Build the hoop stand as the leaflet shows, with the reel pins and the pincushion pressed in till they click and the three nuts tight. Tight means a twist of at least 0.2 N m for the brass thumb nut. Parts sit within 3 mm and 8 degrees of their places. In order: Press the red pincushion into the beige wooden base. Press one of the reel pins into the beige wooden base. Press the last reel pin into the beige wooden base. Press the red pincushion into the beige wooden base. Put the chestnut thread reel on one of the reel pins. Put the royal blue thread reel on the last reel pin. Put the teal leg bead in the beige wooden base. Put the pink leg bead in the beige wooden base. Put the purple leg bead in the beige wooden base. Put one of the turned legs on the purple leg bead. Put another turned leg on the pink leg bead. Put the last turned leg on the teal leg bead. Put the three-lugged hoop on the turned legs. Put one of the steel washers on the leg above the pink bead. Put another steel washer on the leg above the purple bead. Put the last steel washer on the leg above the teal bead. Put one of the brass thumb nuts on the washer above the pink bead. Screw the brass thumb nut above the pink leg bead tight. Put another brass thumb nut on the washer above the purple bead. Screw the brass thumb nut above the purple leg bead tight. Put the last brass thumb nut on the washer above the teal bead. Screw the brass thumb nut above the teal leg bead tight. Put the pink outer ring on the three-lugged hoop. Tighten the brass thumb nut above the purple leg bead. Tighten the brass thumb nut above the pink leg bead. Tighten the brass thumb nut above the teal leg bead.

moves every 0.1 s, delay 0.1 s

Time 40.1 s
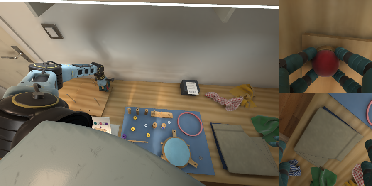C557 R635603250500600500449500586112t519434631i519566631m481566631r481434631e614546175 L431674374499600500491500400023t519520631i519480631m481483630r481517630e413572316 E529557

L500489499t499483493i502526488m502526487r501473486
L502483498t499492497i501514495m501513495r501486494
L504477498t500501501i500499500m500499500r500501500
L509471498t500503501i500497500m500497500r500503500
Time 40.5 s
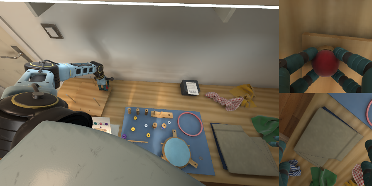C557 R635602250501600500449500586112t519434631i519566631m481566631r481434631e614546175 L431671373499600500491500400022t519519630i519481630m481484630r481517631e411570315 E529557

L514468499t500504500i500495500m500495500r500504500
L520468497t500501500i500499500m500499500r500501500
L526466495t500502500i500498500m500498500r500502500
L531467491t500511500i500489500m500487500r500513500e496486502
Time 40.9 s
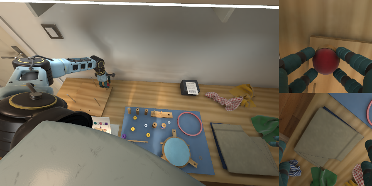C557 R635603250500600500449500586112t519434631i519566631m481566631r481434631e614546176 L437659373499600501491501400029t519522631i519477631m481480630r481520631e407565315 E529557

L536471486t499521500i500479500m500477500r500523500
L540478481t499509500i500491500m500488500r500512500
L543485477t499513500i500486500m500484500r500516500
L546490474t500507500i500492500m500491500r500509500
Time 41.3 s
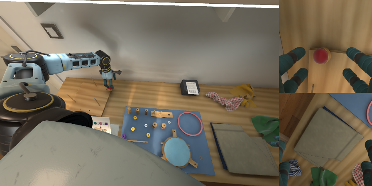C557 R635602250500600500449500586112t519434631i519566631m481566631r481434631e614546175 L450649368499600501491501400058t519537631i519463631m481464631r481536631e406561315 E529557

L548493472t500509500i500490500m500490500r500510500
L549495471t500507500i500493500m500492500r500508500
L548494471i500495500
L546494472t500504500i500495500m500495500r500505500
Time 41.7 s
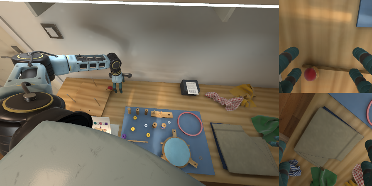C557 R635602250500600500449500586112t519434631i519566631m481566631r481434631e614546175 L467647358499600501491501400080t518548631i519453631m481452631r481548631e409563317 E529557

L546493473
L545494473t500504500i500496500m500496500r500504500e523508511
L545496473t500503500i500497500e526508511
L544498473t500504500i500495500m500495500r500505500
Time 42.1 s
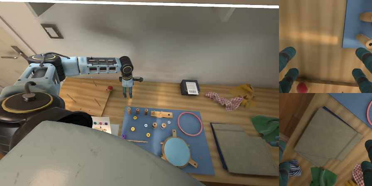C557 R635603250500600500449500586112t519434631i519566631m481566631r481434631e614546175 L484645349499600501491501400088t518552631i519448631m481448631r481552631e416567321 E529557

L543500473t500503500
L541502473t500505500i500495500m500495500r500505500
L540503473
L539504472t500505500i500495500m500495500r500505500
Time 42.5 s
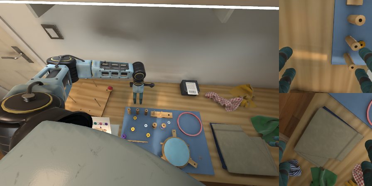C557 R635603250500600500449500586112t519434631i519566631m481566631r481434631e614546175 L500646339499600500491500400098t518558631i519443631m481443631r481557631e426571324 E529557

L539503471
L537503471t500504500i500495500m500495500r500505500e533511503
L536504472t500503500e534510502
L533504475t500504500i500496500m500496500r500504500e531509500
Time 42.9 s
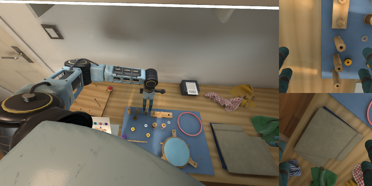C557 R634603250500600500449500586112t519434631i519566631m481566631r481434631e614546175 L514647329499600500491500400109t518563631i519438631m481438631r481562631e438576325 E529557

L528503478t500502500e527508499
L520502482t500502500i500498500m500498500r500502500
L513501488
L507500494
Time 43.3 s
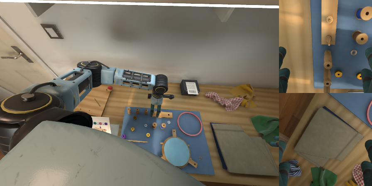C557 R634603250500600500449500586112t519434631i519566631m481566631r481434631e613546175 L523648321498600500491500400112t518566631i519434631m481434631r481566631e448578325 E529557

hold
hold
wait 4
L498500500
hold
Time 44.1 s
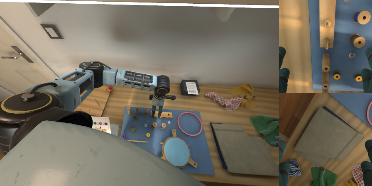C557 R634603250500600500449500586112t519434631i519566631m481566631r481434631e614546175 L525648321499600500491500400112t518566631i519434631m481434631r481566631e450579325 E529557

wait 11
L498500499t500497501i500504501m500504501r500496501
L497501499t500491503i500513504m500513504r500487504
L497504500t500495500i500505500m500505500r500495500
L497506500t500492499i500507499m500508499r500493499
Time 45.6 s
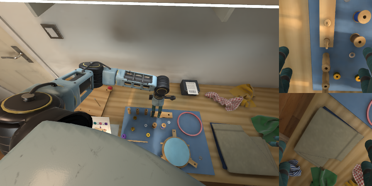C557 R634603250500600500449500586112t519434631i519566631m481566631r481434631e613546175 L524648321499600500491500400104t518561633i519441633m481440633r481560633e450579325 E529557

L497509500t500493498i500506498m500506498r500494498
L496511500t500491499i500508499m500508499r500492499
L497513500t500489499i500510499m500510499r500491499
L497514499t500488500i500510499m500511499r500490499
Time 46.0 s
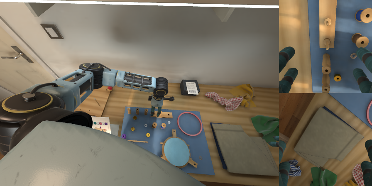C557 R634603250500600500449500586112t519434631i519566631m481566631r481434631e614546175 L524652321499600500491500400086t518551631i519448632m481449631r481552632e449580324 E529557

L498514499t500488500i500511500m500511500r500490500
L497514500t500488500i500512500m500512500r500489500
L497511500t500488500i500512500m500512500r500488500
L497509501t500488500i500512500m500512500r500489500
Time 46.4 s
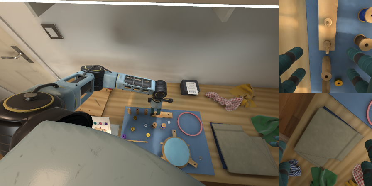C557 R634603250500600500449500586112t519434631i519566631m481566631r481434631e614546175 L523657321499600500491500400058t518536631i519461631m481462631r481540631e450582323 E529557

L498506501t500488500i500512500m500512500r500488500
L498504500t500495500i500512500m500512500r500488500
Lt500495500i500505500m500505500r500493500
Li500505500m500505500r500494500
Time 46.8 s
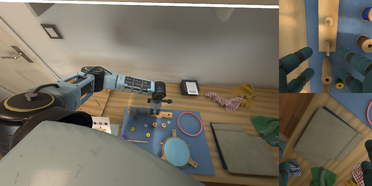C557 R634603250500600500449500586112t519434631i519566631m481566631r481434631e614546175 L523659321499600500491500400033t518524631i519475631m481476631r481526632e450583322 E529557

L499500500t500495499i500507498m500506498r500493498
Lt500490497i500516495m500516495r500484495
Lt500500501i500501500m500501500r500499500
Lt500503501
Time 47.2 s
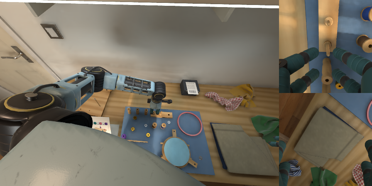C557 R634603250500600500449500586112t519434631i519566631m481566631r481434631e614546175 L523660321499600500491500400015t518516629i519485629m481485629r481515629e450583322 E529557

L499499500500501500500
L500499500500504500500m500496501
L501499500500507499500
L502499500500511499500
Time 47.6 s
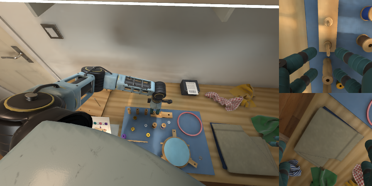C557 R634603250500600500449500586112t519434631i519566631m481566631r481434631e614546175 L523660321499600500488500401025t518521631i519480631m481480631r481521631e450583322 E529557

L503498500500515500500
L503498500500518500500
L504498500500520500500
L504498500500521500500e508493503
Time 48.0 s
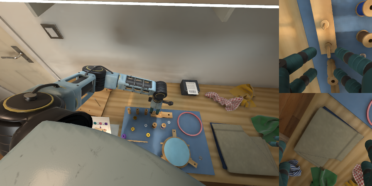C557 R634603250500600500449500586112t519434631i519566631m481566631r481434631e614546175 L525659322499600500470500405025t518521631i519479631m481479631r481521631e451582323 E529557

L504497500500522500500
L504497501500522500500
L505497500500522500500
L505497500500522500500t500499500i500501500m500501500r500498500
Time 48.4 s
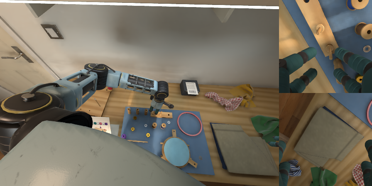C557 R634603250500600500449500586112t519434631i519566631m481566631r481434631e613546175 L526659322499600501445500417025t518521631i519479631m481479631r481521631e453581324 E529557

L505497500500521500500i500500501r500499500
L504497500500521500500i500500501
L504497500500522499500i500499500
L503497500500522499500i500500499
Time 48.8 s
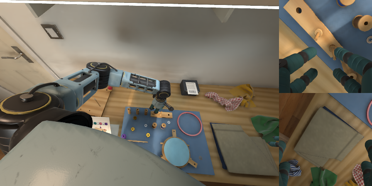C557 R634603250500600500449500586112t519434631i519566631m481566631r481434631e613546175 L528658322499600501424500434024t518520631i519479632m481480631r481520631e456579324 E529557

L503497499500522500500
L504497499500522500500i500501500
L505498499500522500500
L505499500500521500500e509494502
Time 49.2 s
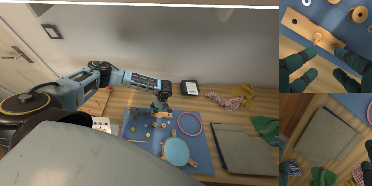C557 R634603250500600500449500586112t519434631i519566631m481566631r481434631e614546175 L530657322500600501409500458024t518520631i519480631m481480631r481520631e457578325 E529557

L504500500500521500500
L504500500500521500500
L504500500500522500500
L504501500500522500500
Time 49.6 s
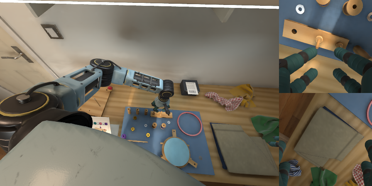C557 R634603250500600500449500586112t519434631i519566631m481566631r481434631e613546175 L532657323500600501401500484024t518520631i519480631m481480631r481520631e460576325 E529557

L504501500500522500500
L505501500500522500500
L505500500500522500500
L505501501500521500500i500501500r500499500
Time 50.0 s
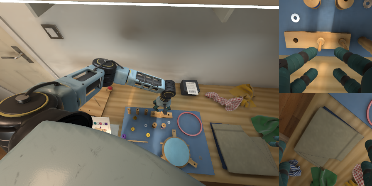C557 R634603250500600500449500586112t519434631i519566631m481566631r481434631e613546175 L534658323500600501401500512024t518520631i519480631m481480631r481520631e463576325 E529557

L505501500500521499500m500501500
L504502500500521499500
L504501500500522500500
L504501500500522500500
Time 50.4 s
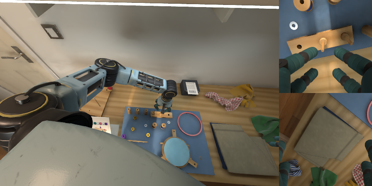C557 R634603250500600500449500586112t519434631i519566631m481566631r481434631e613546175 L537658323500600500407500538023t518520631i519481631m481481631r481519631e465576324 E529557

L504501500500522500500
L504502500500521500500t500499500i500501500m500501500r500499500e509496499
L504502500500520500500i500499500m500500501r500501500
L504502500500519500500i500499500r500501500
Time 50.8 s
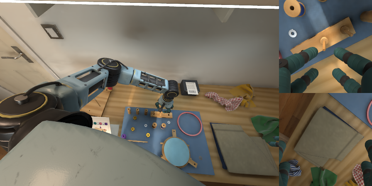C557 R634603250500600500449500586112t519434631i519566631m481566631r481434631e613546175 L539659324500600500421500562022t518519631i519481631m481481631r481519631e467575324 E529557

L504504499500516499500
L502507500500512499500
L500510499500507500500
L499511499500504500500m500500499r500499500
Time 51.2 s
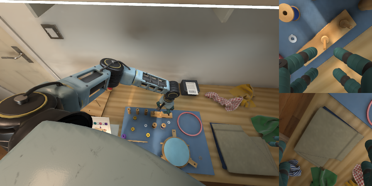C557 R634603250500600500449500586112t519434631i519566631m481566631r481434631e613546175 L540661324501600500434500575022t518519631i519480631m481481632r481520631e470575323 E529557

L499510499i500501500
L499509500
L499507500
L500505500
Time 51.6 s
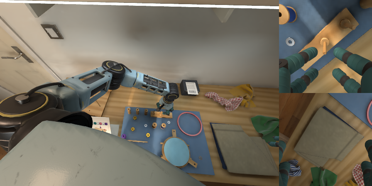C557 R634603250500600500449500586112t519434631i519566631m481566631r481434631e613546175 L541665324500600500436500577022t518519631i519481631m481481631r481519631e471577322 E529557

hold
hold
hold
L499503499
L498506498
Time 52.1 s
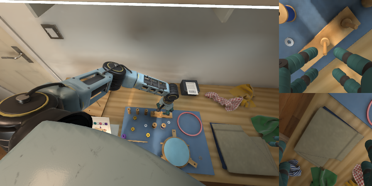C557 R634603250500600500449500586112t519434631i519566631m481566631r481434631e613546175 L541666324500600500436500577022t518519631i519481631m481481631r481519631e472578321 E529557

L498509498
L498510499
L498510499
L498510499
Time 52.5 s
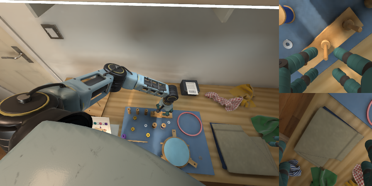C557 R634603250500600500449500586112t519434631i519566631m481566631r481434631e613546175 L541669323500600500436500577022t518519631i519481631m481481631r481519631e472579320 E529557

L498509499
L498508498
L498505499
hold
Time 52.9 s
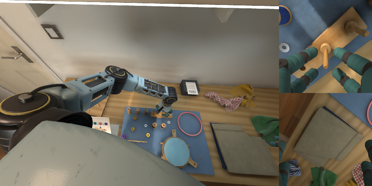C557 R634603250500600500449500586112t519434631i519566631m481566631r481434631e613546175 L540673323500600500436500577022t518519631i519481631m481481631r481519631e473581319 E529557

hold
hold
L500499500t500498499i500503499m500503499r500497499
L501499500t500493498i500511496m500511497r500489496
Lt500498499i500504499m500504499r500496499
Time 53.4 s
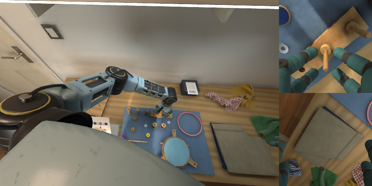C557 R634603250500600500449500586112t519434631i519566631m481566631r481434631e613546175 L541673323500600500436500577019t518518630i519483631m481482630r481517631e473581318 E529557

Lt500493498i500511496m500511496r500489496
Lt500502501i500495502m500496502r500505502
hold
Lt500504502
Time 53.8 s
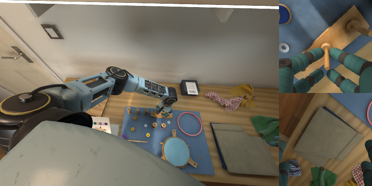C557 R634603250500600500449500586112t519434631i519566631m481566631r481434631e613546175 L541673323500600500436500577010t518514630i519488629m481488629r481512629e474581318 E529557

Lt500497501i500502501m500502501r500498501
hold
Lt500495500m500504500
Lt500495500i500505500m500505500r500496500
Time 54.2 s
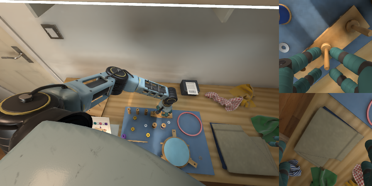C557 R634603250500600500449500586112t519434631i519566631m481566631r481434631e613546175 L541673323500600500436500577010t518513631i519487631m481487631r481513631e474581318 E529557

Lt500495500i500505500r500496500
Lt500495500i500505500m500505500r500496500
Lt500500499i500502500m500505500r500496500
Lt500500499i500500499m500505500r500496500
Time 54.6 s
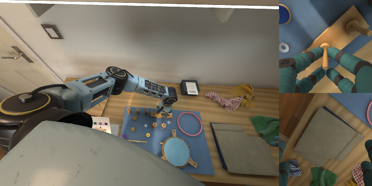C557 R634603250500600500449500586112t519434631i519566631m481566631r481434631e613546175 L541673323500600500436500577003t518510632i519490632m481492631r481509631e474581318 E529557

Lt500497499i500502499m500501500r500499500
Lt500492498i500509497m500507497r500493497
Lt500488495i500516493m500514492r500486493
Lt500486493i500520490m500518489r500482490
Lm500517490
L499499500t500487494i500520490
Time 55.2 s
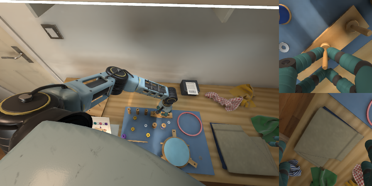C557 R634603250500600500449500586112t519434631i519566631m481566631r481434631e613546175 L541673323500600500436500577001t518508631i519491631m481495630r481506630e474581318 E529557

L499497500
L499495500
L498491500
L497486500
